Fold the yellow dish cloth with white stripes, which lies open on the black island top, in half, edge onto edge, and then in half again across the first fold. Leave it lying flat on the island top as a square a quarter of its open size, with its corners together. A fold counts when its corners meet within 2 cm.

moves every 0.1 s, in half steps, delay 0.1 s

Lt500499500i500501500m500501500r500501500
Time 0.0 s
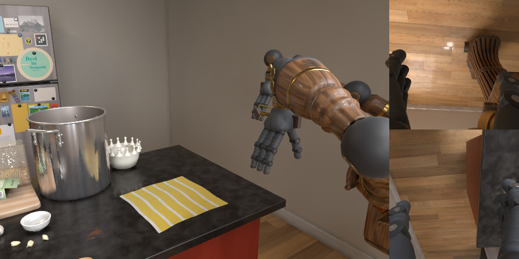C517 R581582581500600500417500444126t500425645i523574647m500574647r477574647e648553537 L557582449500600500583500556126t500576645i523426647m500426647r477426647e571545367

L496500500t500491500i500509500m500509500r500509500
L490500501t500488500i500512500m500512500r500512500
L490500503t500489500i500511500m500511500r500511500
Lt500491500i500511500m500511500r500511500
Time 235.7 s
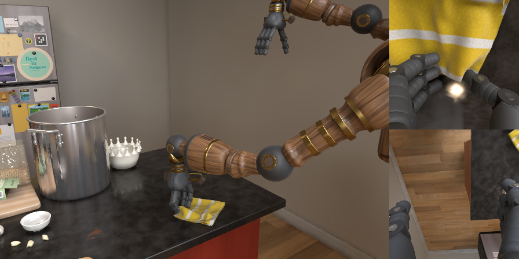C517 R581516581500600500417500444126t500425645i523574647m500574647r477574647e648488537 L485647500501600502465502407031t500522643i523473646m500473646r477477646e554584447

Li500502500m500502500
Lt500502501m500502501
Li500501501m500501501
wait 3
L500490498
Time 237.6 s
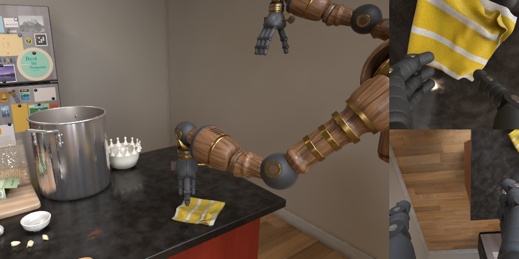C517 R581516581500600500417500444126t500425645i523574647m500574647r477574647e648488537 L493636499500600500510500400062t500540645i523461647m500461647r477461647e556588441

L522498499500468500500t500504500i500497500m500497500r500497500
L522500501500468500500t500508500i500493500m500493500r500493500
L522500501500470498500t500504500i500496500m500497500r500496500
L520502498498470498500t500506500i500494500m500494500r500494500
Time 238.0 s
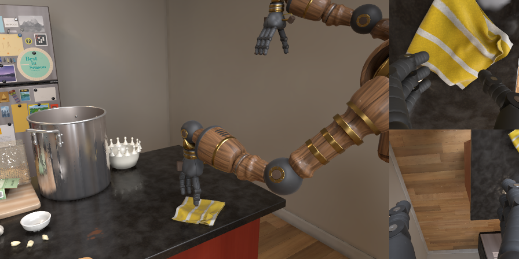C517 R581516581500600500417500444126t500425645i523574647m500574647r477574647e648488537 L498636499500600500534500406074t500547645i523455647m500455647r477455647e558591439

L516500500496472498500m500496500
L510500501496482500500
hold
hold
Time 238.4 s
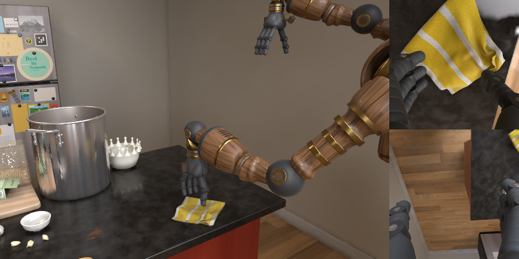C517 R581516581500600500417500444126t500425645i523574647m500574647r477574647e648488537 L501636499501600498547498412081t500550645i523451647m500452647r477452647e559592439

hold
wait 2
L500510500493498495500
L500522502485498490500
L499526506483498490500
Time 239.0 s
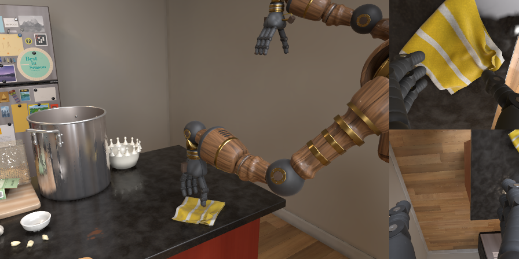C517 R581516581500600500417500444126t500425645i523574647m500574647r477574647e648488537 L500637499504600494547493412081t500550645i523451647m500451647r477451647e559591444

L499526506483498492500
L502520504489498495500
L502514500
L502514498
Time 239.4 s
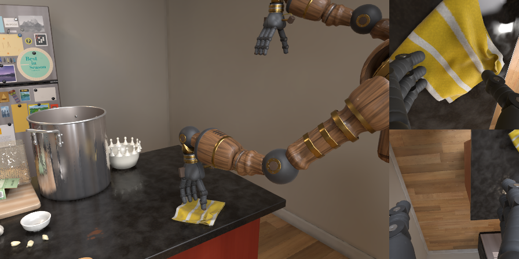C517 R580516581500600500417500444126t500425645i523574647m500574647r477574647e648488537 L500643500509598484548481414081t500550645i523451647m500451647r477451647e559588451

L500512496t500503500i500498500m500497500r500497500
L500506496502500502500
L502502496504500502500t500503500i500496500m500496500r500496500
L505504495t500504500i500495500m500495500r500495500
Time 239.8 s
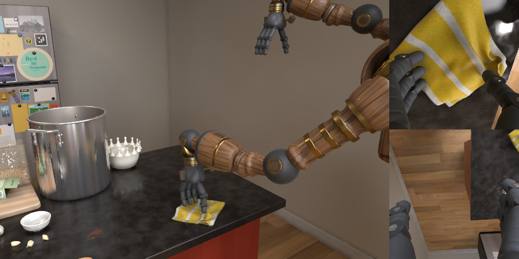C517 R581516581500600500417500444126t500425645i523574647m500574647r477574647e648488537 L501645499508599485548483414085t500552645i523450647m500450647r477450647e559589450

L505502493504500502500i500495500m500495500
L503502492t500505499i500493499m500493499r500493499
L503502494504500500500i500494499m500494499
L503502494504500500500t500505500i500492499m500492499r500492499
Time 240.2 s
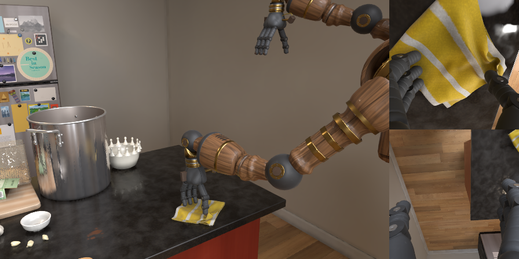C517 R581516581500600500417500444126t500425645i523574647m500574647r477574647e648488537 L501645498507599488548486413094t500556645i523444647m500444646r477444647e560591446

L503502494504500502500m500495500r500495500
L505502495504500502500t500505500i500496500m500495500r500496500
L505502495504500502500
Li500501500r500500501
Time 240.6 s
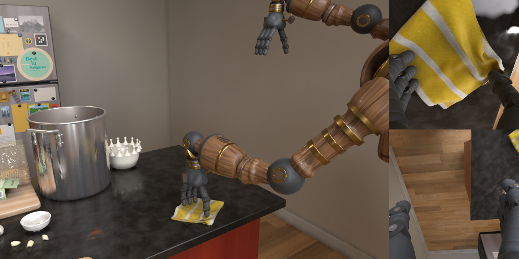C517 R581516581500600500417500444126t500425645i523574647m500574647r477574647e648488537 L502645497505599491548490413106t500561645i523437646m500437646r477438646e561593442

hold
Li500502501m500500501r500502500
Lm500501501r500502500
Lt500502500i500499500m500500501r500501500
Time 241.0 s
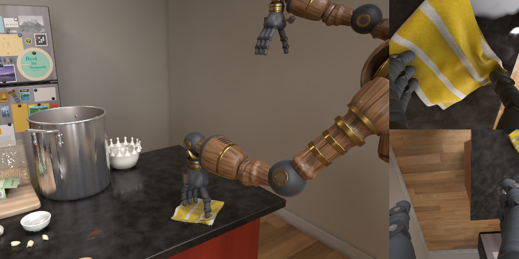C517 R581516581500600500417500444126t500425645i523574647m500574647r477574647e648488537 L502646497504600492548491413108t500562645i523438646m500437647r477438646e561593442

L502502496502500500500i500499500
L503502494504500502500t500503500i500497500m500498500r500498500
L503502494504500502500i500498500r500498500
L502502496t500503500i500497500m500498499r500497500
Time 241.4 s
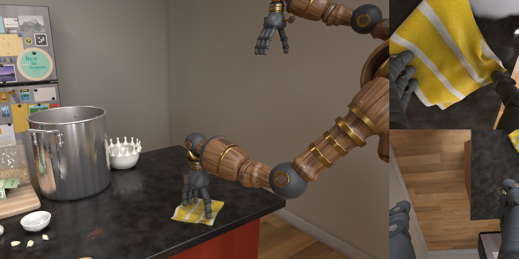C517 R581516581500600500417500444126t500425645i523574647m500574647r477574647e648488537 L503646496503600494548493413112t500565645i523436646m500435647r477437646e561594439

L502502498504500500500i500499500m500498499
L502502496504500502500t500503500i500498500m500497499r500497500
L503502494504500502500m500498500
L500502496m500500501
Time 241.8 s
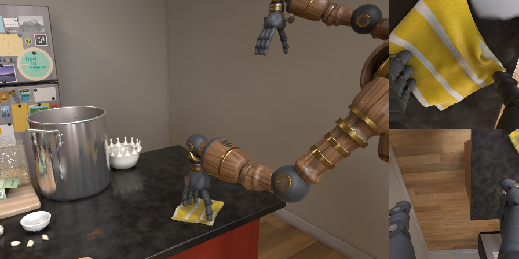C517 R581516581500600500417500444126t500425645i523574647m500574647r477574647e648488537 L503646495502600497548496413118t500568645i523433646m500432646r477433646e562595436

L500500498502500500500
Lm500501500
hold
hold
L500484500498500500500
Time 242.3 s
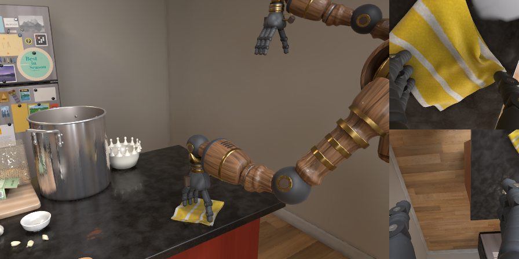C517 R581516581500600500417500444126t500425645i523574647m500574647r477574647e648488537 L503647495502600498548497412118t500569645i523433646m500433646r477433646e562595435

L502470500496502500500t500497500i500503500m500504500r500503500
L506476501498510498500t500492502i500505501m500505501r500504501
L512490503500520498500t500484503i500509502m500508502r500508502
L514496504498524500500t500476503i500513502m500512502r500512502
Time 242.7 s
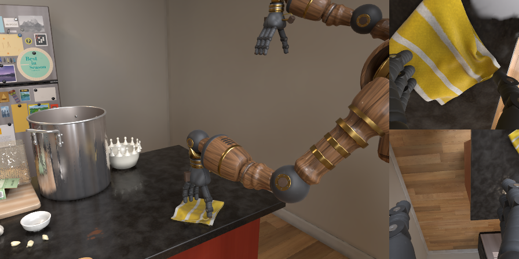C517 R581516581500600500417500444126t500425645i523574647m500574647r477574647e648488537 L504642496502600496543496410110t500565645i523436647m500437647r477436647e561595436

L514498504498524500500t500500499i500503499m500503499r500503499
L514496504500524500500t500506498i500501499m500501499r500501499
L516496504500524500500t500505498i500501499m500501499r500500499
L516498504500524500500t500501498i500503499m500503499r500503499
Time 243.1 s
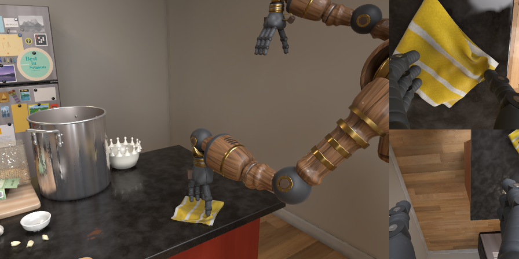C517 R581516581500600500417500444126t500425645i523574647m500574647r477574647e648488537 L507642496501600495526495404098t500559646i523443647m500443647r477442647e563596436

L516498504500524500500t500496499i500504500m500504500
L514496504500524500500t500495500i500505500m500504500r500504500
L514496504500524500500t500492500i500505500m500505500r500505500
L514498504500524500500t500492500i500505500r500505500
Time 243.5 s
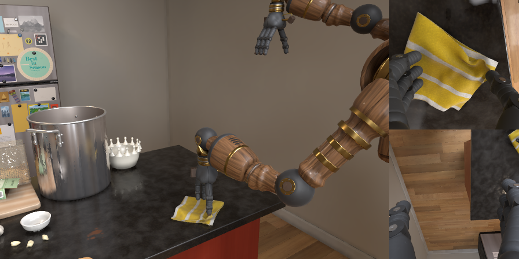C517 R581516581500600500417500444126t500425645i523574647m500574647r477574647e648488537 L510641497500600495507495400090t500555645i523448647m500447647r477446647e565597435

L514498504500524500500t500491500i500505500m500505500r500508500
L514496504500524500500t500493500i500505500m500505500r500505500
L514498502498522500500i500505500m500505500r500505500
L510504503494514499500t500501500i500504500m500505500r500504500
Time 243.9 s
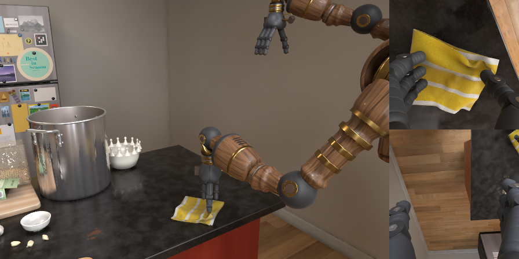C517 R581516581500600500417500444126t500425645i523574647m500574647r477574647e648488537 L513641498499600495489495401075t500546645i523454647m500453647r477453647e567599436

L504508502488504501500t500501500
L500510502486500502500t500499500m500502500
L502512502486500502500i500502500m500502500r500502500
L500510502486500502500t500493500i500505500m500504500r500505500
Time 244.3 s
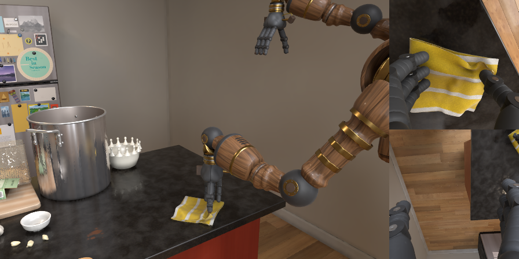C517 R581516581500600500417500444126t500425645i523574647m500574647r477574647e648488537 L514643498498599486485486402072t500546645i523457647m500457647r477456647e569599442

L500510502486500502500t500499500i500501500m500501500r500501500
L502506500i500498500m500499500r500499500
hold
L500500498498500502500m500498500r500498500
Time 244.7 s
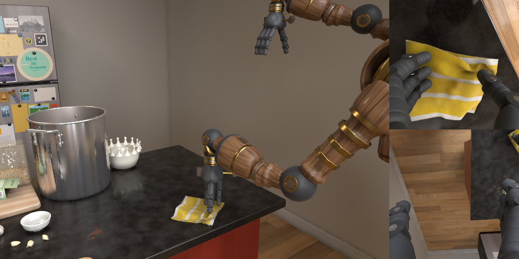C517 R581516581500600500417500444126t500425645i523574647m500574647r477574647e648488537 L514645499497598479485479403068t500544645i523459647m500458647r477458647e570599446

Li500497500
L500500500500500500500i500497500
hold
Li500497500
L500502500
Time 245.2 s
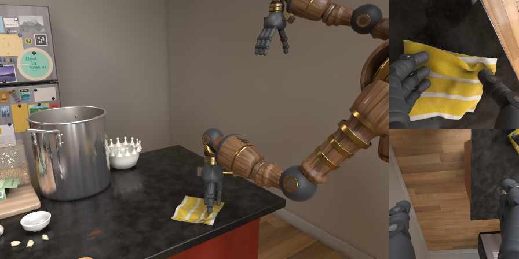C517 R581516581500600500417500444126t500425645i523574647m500574647r477574647e648488537 L514644499497598478485478404070t500545645i523457646m500457647r477457647e570599446

L500504498506500499500
L500506496512498499500
L500506496514498498500i500497501r500499500
L500506496514498498500
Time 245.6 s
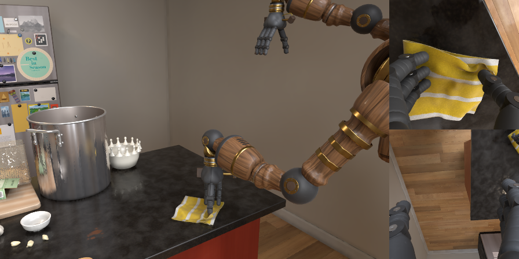C517 R581516581500600500417500444126t500425645i523574647m500574647r477574647e648488537 L514645498498599486486486402070t500545645i523456646m500457647r477457646e569600441

L500508496514498498500
L500508498514498498500m500499500r500499500
L500508496514498498500
L500508496512498499500t500503499i500496500m500498500r500498500
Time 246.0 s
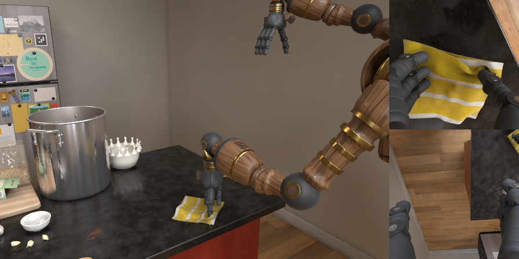C517 R581516581500600500417500444126t500425645i523574647m500574647r477574647e648488537 L514646498500600497487497401070t500545645i523456647m500456647r477457646e568600434

L500504496508498499500i500496500r500498500
L500504496t500504500i500494500m500497500r500497500
L500502496500498500500
L500502496t500504500i500494500m500496500r500496500
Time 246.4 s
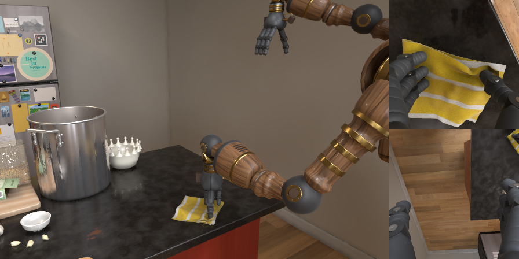C517 R581516581500600500417500444126t500425645i523574647m500574647r477574647e648488537 L514647497501600501488501401076t500548645i523453647m500454647r477454646e568600431

L500502496t500504500i500494500
L500502496t500505500i500493500m500497500r500496500
L500502496500498500500t500505500
L500502496t500505500
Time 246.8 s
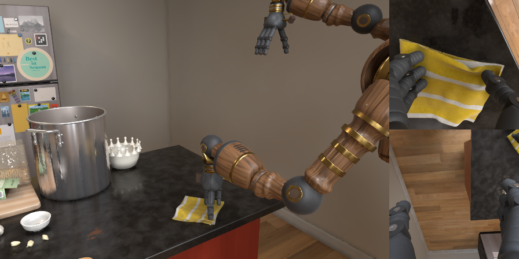C517 R581516581500600500417500444126t500425645i523574647m500574647r477574647e648488537 L514647496501600501489501401082t500551645i523449647m500451647r477451647e567600430

Lm500499500
hold
hold
hold
L500498500492498501500t500503499m500499500r500499500
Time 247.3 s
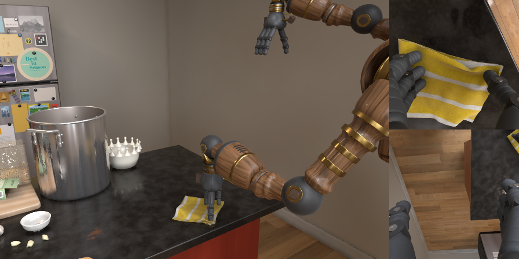C517 R581516581500600500417500444126t500425645i523574647m500574647r477574647e648488537 L514647496501600501489501401085t500553645i523448647m500450647r477450646e567600430

L502494500484498502500t500506499i500494499m500496500r500496500
L502496498490496503500t500505499m500496500r500496500
L503500494498492502500t500502500
L503504494504494500500t500499501
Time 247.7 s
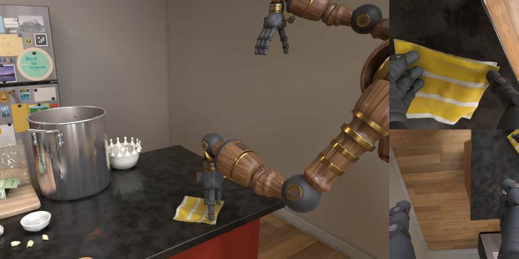C517 R581516581500600500417500444126t500425645i523574647m500574647r477574647e648488537 L514646496500600494493494400094t500558644i523443646m500446647r477446646e568600432

L501506494510496499500i500499500
L500506496512498499500
L500506498510498499500i500501500
Li500502501
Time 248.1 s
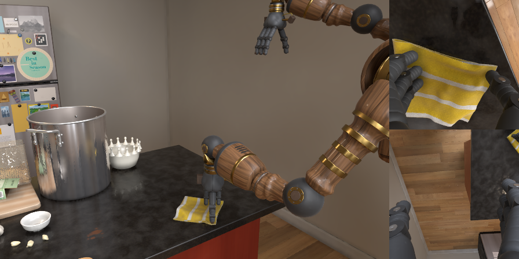C517 R581516581500600500417500444126t500425645i523574647m500574647r477574647e648488537 L514647495500600502495502400093t500556645i523442646m500446647r477445646e568600427

L500502500500500500500
L500498502490502501500t500496500i500503501m500502500r500503500
L497494506482506500500t500492501i500505501m500504501r500505501
L493496505488514501500t500488501i500507501m500506501r500507501
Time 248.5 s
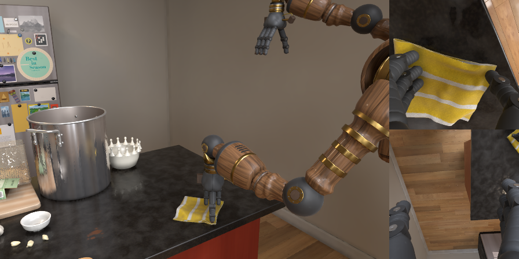C517 R581516581500600500417500444126t500425645i523574647m500574647r477574647e648488537 L514646495500600496493496400089t500554645i523444647m500447647r477447647e568600432

L492500503496522502500t500490500i500507500m500506500
L494504497502518500500t500496500i500505500m500502500r500502500
L496506496508508499500t500505500i500499500m500497500r500497500
L497508494512502497500t500511499i500497500m500494499r500493499
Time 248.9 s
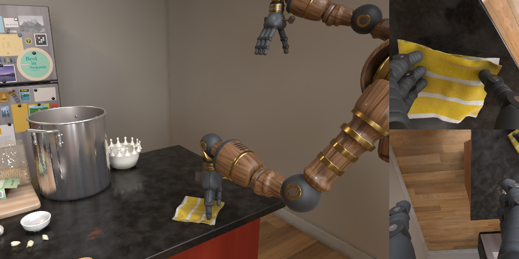C517 R581516581500600500417500444126t500425645i523574647m500574647r477574647e648488537 L513646496500600498481498402079t500547646i523448647m500451647r477451647e567599431

L497508494510502497500i500496500m500494499
L498504498506502499500t500507499m500495499r500494499
L500504500500500500500t500506499m500498500r500497500
L500498502490500503500r500499500
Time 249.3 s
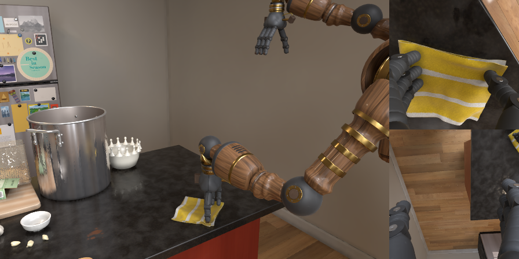C517 R581516581500600500417500444126t500425645i523574647m500574647r477574647e648488537 L512647495501600502480502402092t500554645i523445647m500445646r477444646e566599428

L500492504479502506500t500499500i500503500m500504500r500504500
L501490510475502505500t500493500i500502500r500504500
L503492512475502505500t500485501i500506501m500507501r500507501
L503494512477504505500t500478499i500510501m500510501r500509501
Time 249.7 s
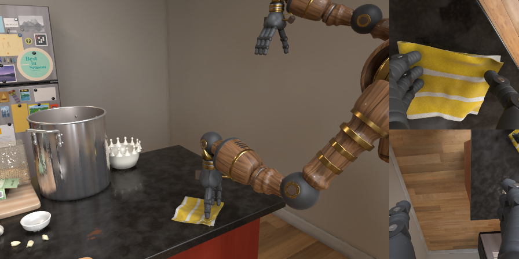C517 R581516581500600500417500444126t500425645i523574647m500574647r477574647e648488537 L513645496497599486479486403084t500550645i523448647m500448646r477448646e569599439

L501494512479504506500t500501500i500505500m500504500r500505500
L501498506485502504500t500505500
Lt500505500i500502500m500503500r500503500
Lt500491499i500507500m500508500r500507500
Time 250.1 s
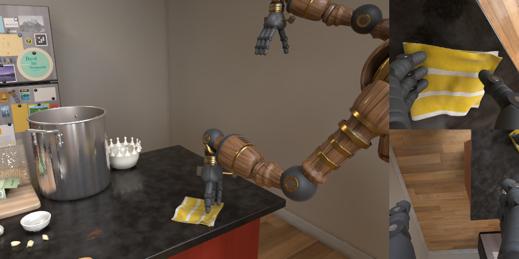C517 R581516581500600500417500444126t500425645i523574647m500574647r477574647e648488537 L513644498495597477478476405076t500547645i523453647m500454647r477454647e571599446

Lt500502500i500499500m500499500r500499500
Lm500496500
Lt500506500i500495500
Li500495500m500496500r500497500
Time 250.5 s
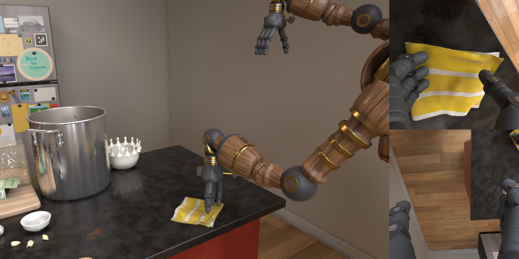C517 R581516581500600500417500444126t500425645i523574647m500574647r477574647e648488537 L513644498494597476478476406076t500548645i523454646m500454647r477454647e571599446

hold
Li500496500r500498500
L500502498500498500500t500505500i500491500m500493500r500494500
L501502494502492498500i500491500m500493500r500493500
L503502490506488499500t500507500i500488500m500490499r500490499
L503502488506486499500t500506500i500489500m500490499r500490499
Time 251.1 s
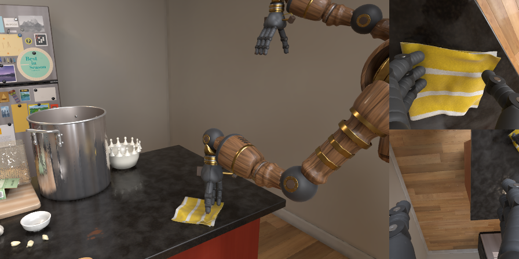C517 R581516581500600500417500444126t500425645i523574647m500574647r477574647e648488537 L513644497496597478481477404086t500552645i523448647m500448647r477448647e570599444

L503504488506488499500t500506500i500489499m500491499r500491499
L503506490506492499500t500505500i500491499m500496500r500497500
L501506492508494499500t500505500i500492499r500499501
L501508494508494499500
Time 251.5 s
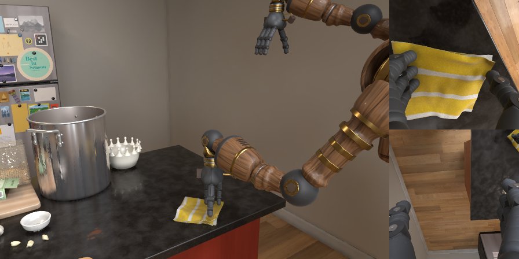C517 R581516581500600500417500444126t500425645i523574647m500574647r477574647e648488537 L514644495499599483488483402101t500558645i523438646m500439646r477439646e569600439

L501508492510496499500t500505500i500494500m500499501r500499501
L501510490514496500500i500496500
L501512492514496500500m500499501r500499500
L501510494512498499500i500500499
